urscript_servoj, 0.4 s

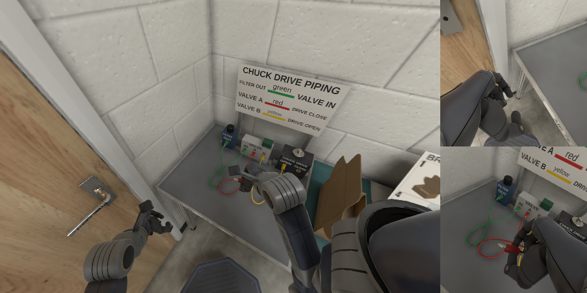R joints -53 -6 37 140 -10 -97 47, 364 -149 175, 14 31 -94, 89 -46 -1, 3, tips 18 34 105, 19 58 108, 7 46 63, -11 43 55, -22 43 50. L joints 0 -30 -7 136 -1 -72 59, 316 129 93, 13 -57 -81, -75 -59 30, 15, tips 17 -26 106, 17 -68 107, 6 -43 74, -10 -40 66, -22 -39 59. Torso joints 616. Base. Camera 108 -16 674, 65 -14 -74, -20 -98 0
servoj([-0.9211, -0.0992, 0.6440, 2.4519, -0.1661, -1.6964, 0.8188]) # right
rq_move(248) # right
set_thumb([0.018, 0.034, 0.105]) # right
set_index([0.019, 0.058, 0.108]) # right
set_middle([0.007, 0.046, 0.063]) # right
set_ring([-0.011, 0.043, 0.055]) # right
set_little([-0.022, 0.043, 0.050]) # right
servoj([-0.0004, -0.5246, -0.1225, 2.3733, -0.0105, -1.2592, 1.0251]) # left
rq_move(215) # left
set_thumb([0.017, -0.026, 0.106]) # left
set_index([0.017, -0.068, 0.107]) # left
set_middle([0.006, -0.043, 0.074]) # left
set_ring([-0.010, -0.040, 0.066]) # left
set_little([-0.022, -0.039, 0.059]) # left
set_torso([0.616])
set_base([0.000, 0.000, 0.0000])

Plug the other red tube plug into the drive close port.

servoj([-0.8960, -0.0908, 0.6302, 2.4095, -0.3517, -1.7407, 1.0237]) # right
rq_move(254) # right
set_thumb([0.019, 0.040, 0.103]) # right
set_index([0.021, 0.048, 0.101]) # right
set_ring([-0.010, 0.043, 0.056]) # right
set_little([-0.022, 0.042, 0.051]) # right
rq_move(214) # left
set_thumb([0.016, -0.026, 0.107]) # left
set_ring([-0.010, -0.041, 0.065]) # left
set_base([0.000, 0.000, -0.0002])
